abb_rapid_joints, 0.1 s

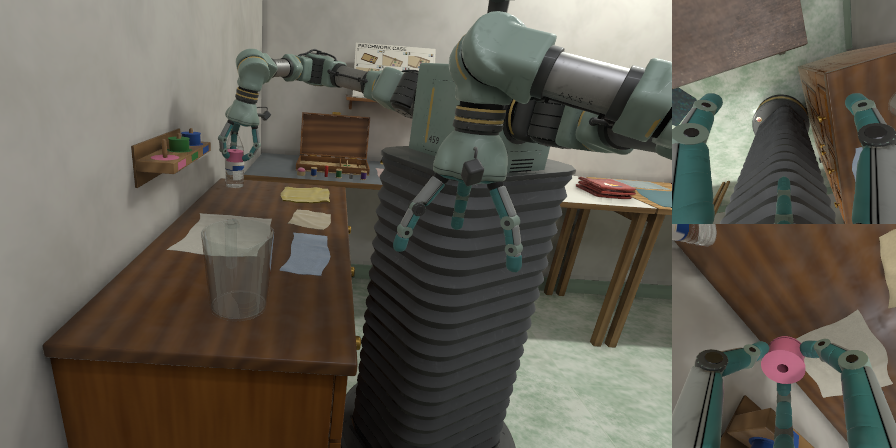R joints 116 74 -115 108 -126 100 97, 456 -462 320, 17 -12 -98, 8 99 -11, 41, tips 0 -28 146, 25 15 146, -25 14 146. L joints 94 67 -78 128 -124 127 2, 364 317 356, 0 0 -100, 97 -26 0, 142, tips 0 82 147, 71 -41 147, -71 -41 147. Torso joints 394. Base. Camera 776 696 565, -47 -81 -35, -88 47 7
T_ROB_R: MoveAbsJ [116.2,73.6,-115.2,108.4,-125.6,100.0,97.0], vmax, fine, tool0;
T_ROB_R: g_MoveTo 41.1;
T_ROB_R: Set_thumb [0.0,-27.7,145.8];
T_ROB_R: Set_index [25.0,14.5,145.9];
T_ROB_R: Set_middle [-25.2,14.5,145.9];
T_ROB_L: MoveAbsJ [93.8,67.3,-77.6,127.9,-124.1,127.2,1.7], vmax, fine, tool0;
T_ROB_L: g_MoveTo 142.1;
T_ROB_L: Set_thumb [0.0,82.0,146.6];
T_ROB_L: Set_index [71.1,-41.0,146.5];
T_ROB_L: Set_middle [-71.1,-41.1,146.5];
Set_torso [394.0];
Set_base [0.0,0.0,0.0];

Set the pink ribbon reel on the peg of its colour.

T_ROB_R: MoveAbsJ [116.8,63.6,-111.7,105.6,-121.1,102.6,96.7], vmax, fine, tool0;
T_ROB_R: g_MoveTo 26.5;
T_ROB_R: Set_thumb [0.0,-12.8,140.3];
T_ROB_R: Set_index [5.9,3.3,137.3];
T_ROB_R: Set_middle [-6.6,3.4,137.4];
